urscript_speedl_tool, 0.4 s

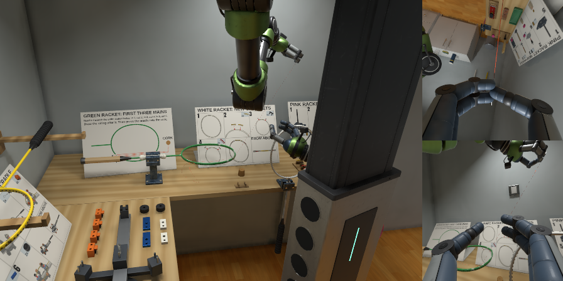R 266 448 1118, -44 -29 85, 89 0 46, 29, tips 0 -24 145, 12 22 146, -12 22 146. L 375 240 1362, 83 54 13, -24 14 96, 0, tips 0 5 128, 12 -5 130, -12 -4 130. Base. Camera 1561, 1 42 91, 100 -3 0

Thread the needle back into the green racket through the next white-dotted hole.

speedl(in_tool([0.000, 0.000, 0.000, 0.00, 0.00, 0.00]), a=5) # right
rq_move(197) # right
set_thumb([0.000, 0.000, 0.000]) # right
set_index([0.000, 0.000, 0.000]) # right
set_middle([0.000, 0.000, 0.000]) # right
speedl(in_tool([-0.024, 0.000, 0.001, 0.00, 0.00, 0.00]), a=5) # left
rq_move(255) # left
set_thumb([0.000, 0.000, 0.000]) # left
set_index([0.000, 0.000, 0.000]) # left
set_middle([0.000, 0.000, 0.000]) # left
set_base([0.000, 0.000, 0.000])
